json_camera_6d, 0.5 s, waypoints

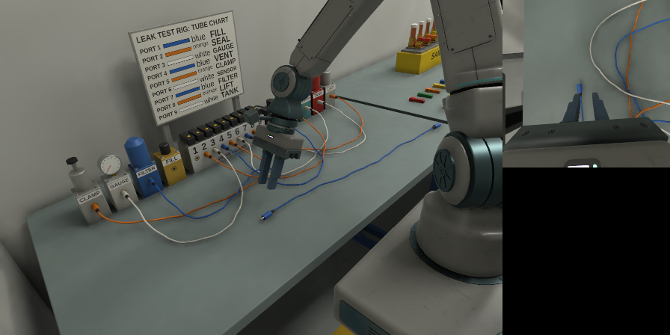R 37 32 748, -22 94 27, -63 -35 69, 23. Base. Camera 1353, -12 -84 -52
{"arm": {"position": [0.037, 0.032, 0.748], "rotation": [-0.742, 0.022, -0.670, -0.635, -0.347, 0.691], "gripper": 0.023}, "base": [0.000, 0.000, 0.000]}

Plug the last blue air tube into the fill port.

{"arm": {"position": [0.037, 0.081, 0.746], "rotation": [-0.721, 0.029, -0.692, -0.662, -0.324, 0.676], "gripper": 0.023}, "base": [0.000, 0.000, 0.000]}
